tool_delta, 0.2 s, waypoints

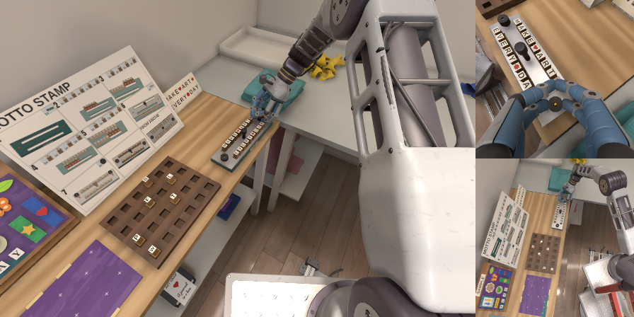R 73 547 621, -52 82 -23, -41 0 91, 0, tips 18 -4 145, 18 6 145, -18 18 146, -18 -16 145. Base. Head 2 52. Camera 578, 0 79 61, 100 0 0

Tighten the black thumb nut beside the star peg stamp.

R500500500500500501515t500483501i500514501m500503500r500495501 B500500500 E501500
